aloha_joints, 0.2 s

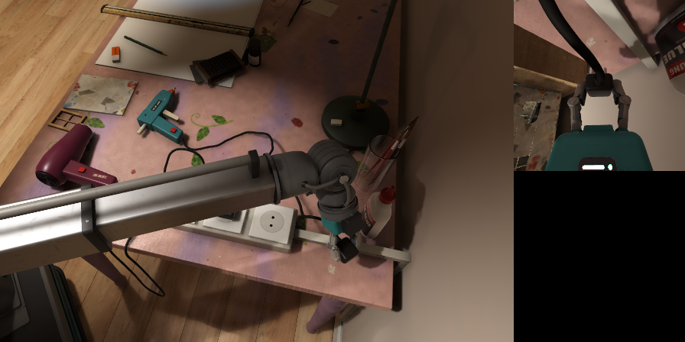R joints -73 241 241 -27 -82 74, 420 923 93, 48 0 -88, -2 100 -1, 35. Torso joints 525. Camera 537 642 761, -45 29 -85, 53 85 1
[-1.279, 0.241, 0.241, -0.479, -1.428, 1.287, 0.50, 0.525]

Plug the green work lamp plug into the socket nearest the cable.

[-1.295, 0.226, 0.226, -0.462, -1.376, 1.183, 0.37, 0.525]
